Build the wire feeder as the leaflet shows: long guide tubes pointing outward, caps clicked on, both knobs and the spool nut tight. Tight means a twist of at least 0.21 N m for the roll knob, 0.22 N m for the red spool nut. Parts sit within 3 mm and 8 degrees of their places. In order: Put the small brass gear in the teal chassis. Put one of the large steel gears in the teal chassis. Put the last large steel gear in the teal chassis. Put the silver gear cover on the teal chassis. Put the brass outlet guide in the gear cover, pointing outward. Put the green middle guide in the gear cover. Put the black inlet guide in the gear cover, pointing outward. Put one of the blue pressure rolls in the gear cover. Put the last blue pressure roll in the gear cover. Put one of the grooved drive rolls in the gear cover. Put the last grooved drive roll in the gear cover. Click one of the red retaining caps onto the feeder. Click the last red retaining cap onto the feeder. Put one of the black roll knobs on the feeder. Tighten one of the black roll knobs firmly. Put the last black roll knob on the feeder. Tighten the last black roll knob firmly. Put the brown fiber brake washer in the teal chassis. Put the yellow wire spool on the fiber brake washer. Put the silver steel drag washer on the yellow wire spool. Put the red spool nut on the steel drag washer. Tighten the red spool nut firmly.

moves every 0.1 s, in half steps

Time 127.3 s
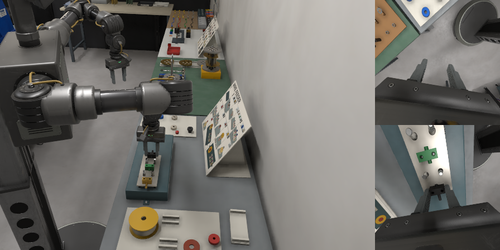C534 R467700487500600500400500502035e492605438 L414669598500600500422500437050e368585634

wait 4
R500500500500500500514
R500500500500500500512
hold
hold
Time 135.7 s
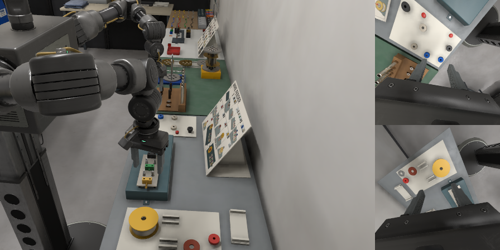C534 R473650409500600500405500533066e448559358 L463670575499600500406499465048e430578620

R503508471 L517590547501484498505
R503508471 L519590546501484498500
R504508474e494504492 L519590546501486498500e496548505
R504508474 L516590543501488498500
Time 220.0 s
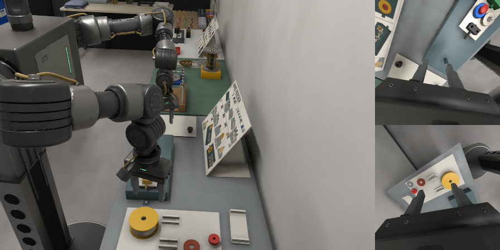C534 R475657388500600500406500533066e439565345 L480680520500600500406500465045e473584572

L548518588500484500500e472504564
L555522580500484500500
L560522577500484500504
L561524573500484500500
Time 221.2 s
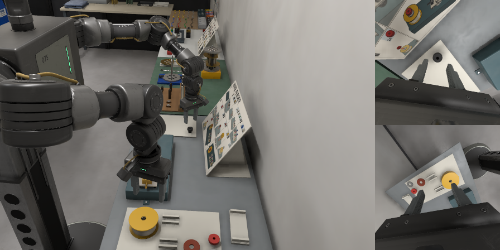C534 R476657389500600500405500533066e439565345 L508702557500600500418500443046e466597585

L500536500500498500500
L500528500
L498522499
L498512499
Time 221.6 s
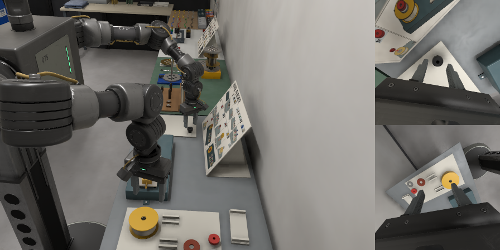C534 R476656389500600500406500533066e439565345 L508707557499600500418499442046e467601583

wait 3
L500500500
hold
hold
L501504498
L501508498
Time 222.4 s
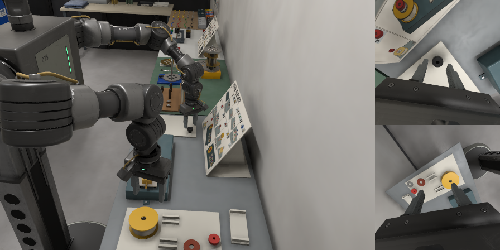C534 R476657389500600500405500533066e439565345 L508708557500600500418500442046e467602583

L501510498
L502512501
L500514500
L499514502
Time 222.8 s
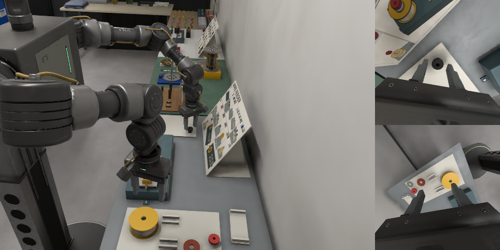C534 R476657389500600500405500533066e439565345 L509711557500600500418500442046e467604582

L499512502
L500510500
hold
hold
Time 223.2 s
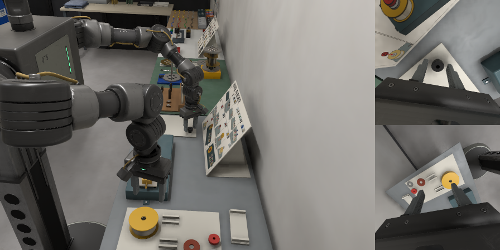C534 R476657388500600500406500533066e439565345 L509713557500600500418500442046e467605581

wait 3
L500500500500500500496
hold
hold
L500500500500500500496
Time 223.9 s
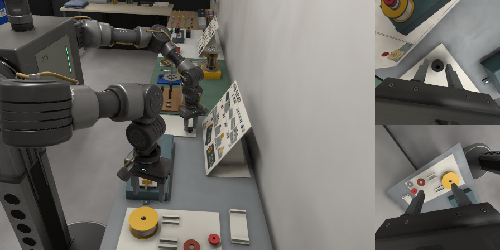C534 R476657388500600500406500533066e439565345 L509713557500600500418500442042e467605581

hold
L500498500500500500496
hold
L500500500500500500496
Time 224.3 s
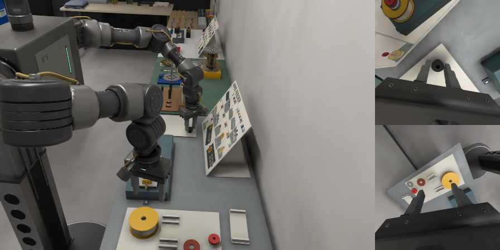C534 R476657389500600500405500533066e439565345 L509713557500600500418500442034e467605581

hold
L498500499500500500496
hold
L499500502500500500496
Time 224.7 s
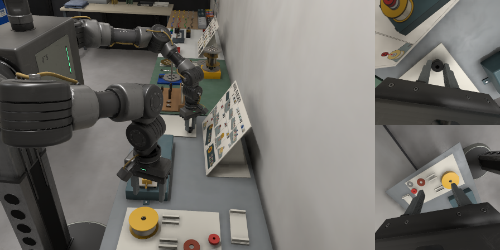C534 R476657389500600500405500533066e439565345 L509713557500600500418500442029e467605581

hold
L500500500
hold
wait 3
L500488500
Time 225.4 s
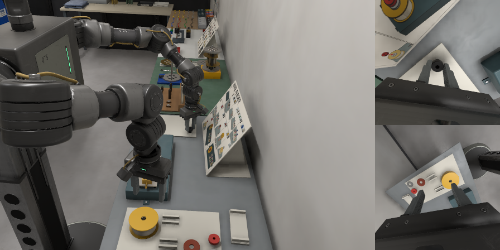C534 R476657389500600500406500533066e439565345 L509713557499600500418500442029e467605581

L498476499
L498466499e500472508
L498458499
L499440497
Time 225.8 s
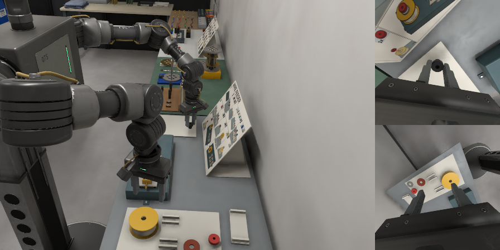C534 R476656389500600500406500533066e439565345 L508705557500600500418500442029e467600583

L492428491
L474426477500496500500
L453434462500494500500
L438448451500492500500e491464516
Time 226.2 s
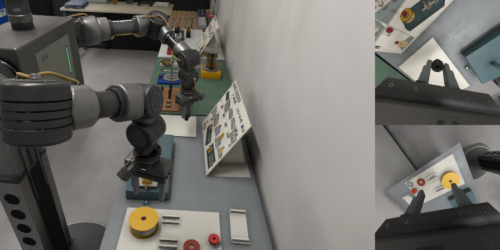C534 R476657389500600500406500533066e439565345 L502690551501600500420501440029e464591588

L430460443499490502500
L425468439499490502500
L427472438499490502500
L425472437499490502500
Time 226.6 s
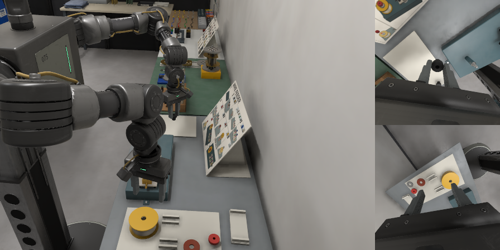C534 R476657388500600500406500533066e439565345 L486683538500600500425500434029e464587589

L425472437499490502500
L429474432499490502500
L438478424499490502500e531484442
L450484413499490502500
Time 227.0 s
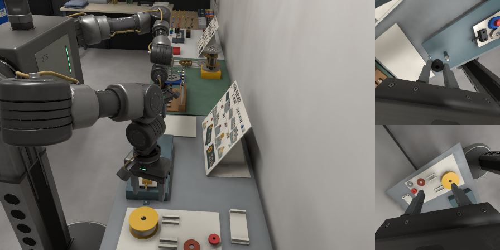C534 R475656389500600500406500533066e439565345 L472678524500600500430500428029e469584581

L462488406499490502500
L476494402500490500500e537484394
L486498403500492500500e531476392
L491498403500492500500
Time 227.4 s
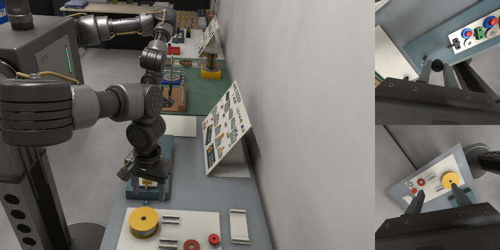C534 R476657388500600500405500533066e439565345 L467677503500600500435500424029e476581559

L489500402500492500500
L489502402500492500500e511502397
L491500403498492499500
L491498403498492499500
